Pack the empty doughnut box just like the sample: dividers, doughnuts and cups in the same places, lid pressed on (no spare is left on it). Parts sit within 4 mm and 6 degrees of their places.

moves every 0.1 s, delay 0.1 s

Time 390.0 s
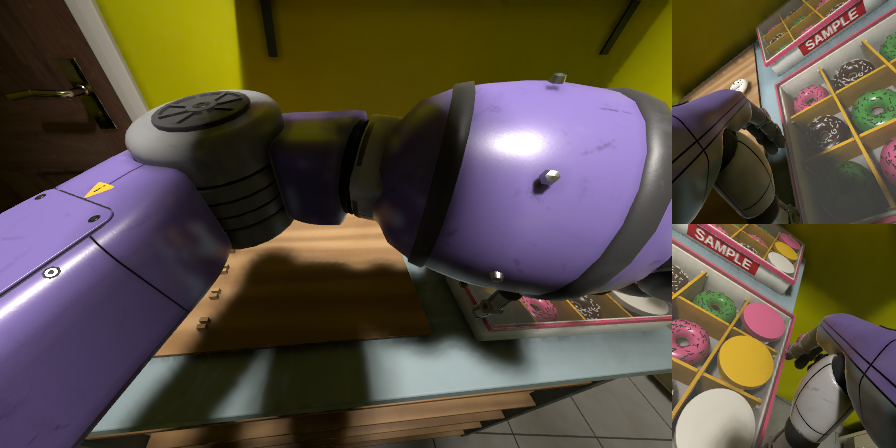C541 R612568305498600501503499600091t512496624i522603625m504602625r487602622e621523206 L543566296497600500521501402060t506490624i519414625m506415625r490459564e477520289

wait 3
Ri506496501
R492499500 L505498500
L506497500
R492498500 L506496499
R492498500 L506497500500502498500
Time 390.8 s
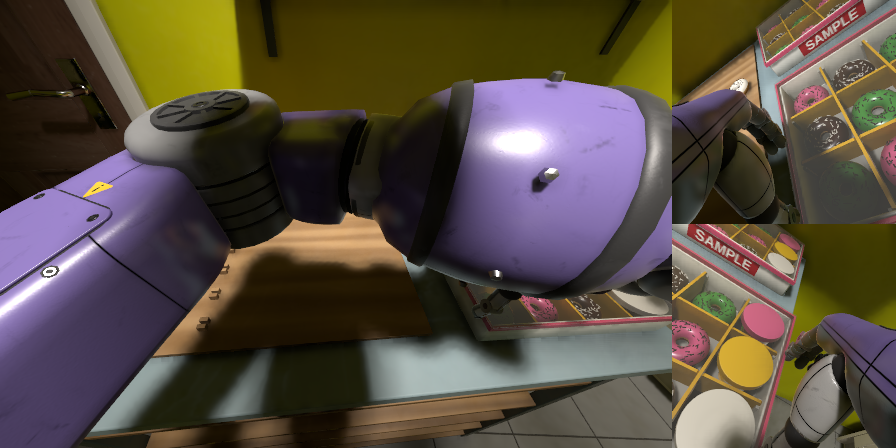C541 R612567305498600501503500600091t511496624i521602625m504602625r487602622e621523206 L543566296497600500521501402060t506490624i519414625m506415625r490459564e477519289

R492497500i505496501 L506497500
R492497500 L506496500
R492497500499498501500 L506495499500501499500
R493498500 L506496499
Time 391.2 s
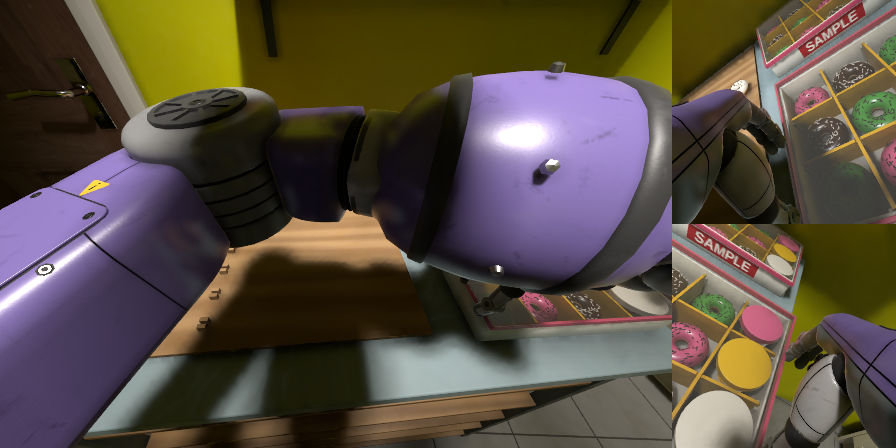C541 R612566305498600501503500600091t511496624i521601625m504602625r487602622e621523207 L543565296497600500521500402060t506490624i519414625m506415625r490459564e476519289

R492499500 L506497500
R492499501
L505498500
R492500500i506497501
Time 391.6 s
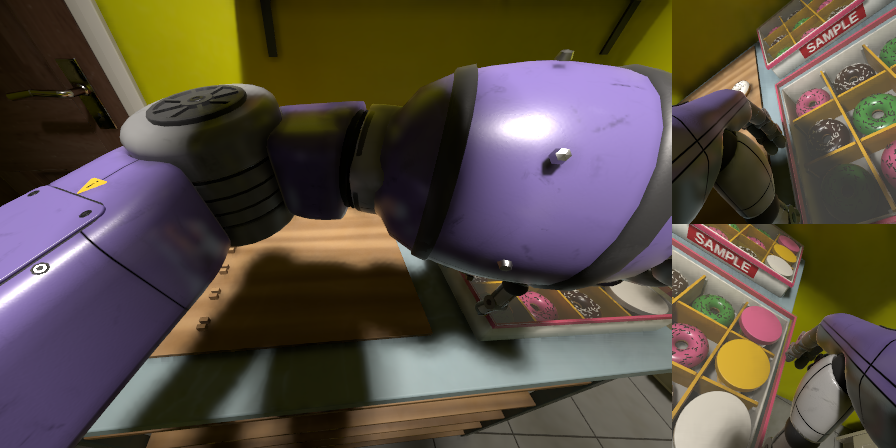C541 R612565305498600500502500600091t511496624i521601625m504602625r487602622e622523207 L543564296497600500521500402060t506490624i519414625m506415625r490459564e476519289

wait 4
Ri506496501
R492501500i506495502 L506500499
R492502500
R492502500i506494502 L506501500
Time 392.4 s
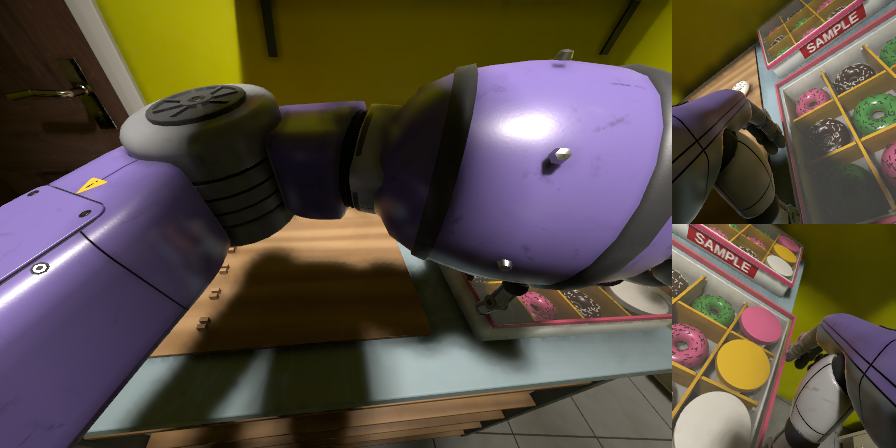C541 R612566305498600500502500600091t511495624i521602626m504602625r487602622e622523207 L543564296497600500521500402060t506490624i519414625m506415625r490459564e477519289

R492502500 L506501500
R492503500 L506502499500501498500
R492503499i507496501 L505502499
R491503499 L505502499
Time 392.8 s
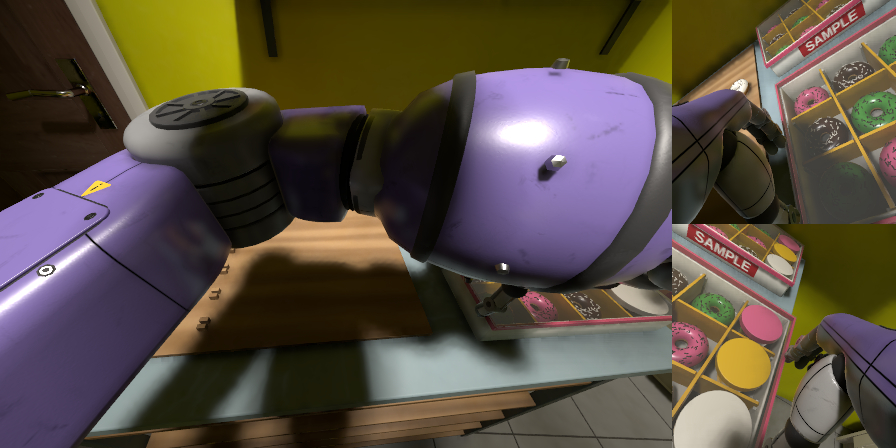C541 R612566305498600500502500600091t511495624i521600626m504602625r487602622e621523206 L543565296497600499521500402060t506490624i519414625m506415625r490459564e476520289

R491503499
R492503500i507497501 L506501500
hold
Ri507498501
